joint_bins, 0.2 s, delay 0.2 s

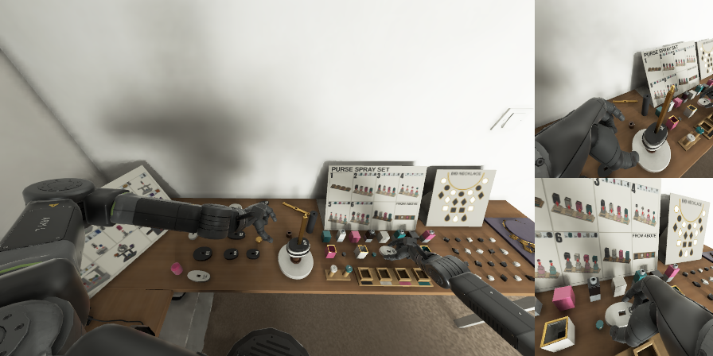R joints 31 54 -56 77 41 -25 68, 528 -359 806, 18 40 -90, 91 -41 0, 30, tips 15 14 125, 15 73 125, 6 44 72, -10 40 64, -21 39 58. L joints 71 57 -97 132 23 -52 112, 388 91 993, 4 -54 -84, -100 -7 0, 41, tips 15 -8 124, 15 -85 126, 6 -43 75, -10 -40 66, -22 -39 59. Torso joints 395. Base. Head 15 41. Camera 73 21 1495, 72 20 -66, 26 -97 0

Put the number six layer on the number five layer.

127 134 136 162 119 102 143 37 128 128 128 128 128 128 128 128 127 128 128 127 128 128 128 128 128 128 128 128 128 128 108 128 128 128 128 128 128 128 128 128 128 128 128 128 128 128 128 128 128 128 128 128
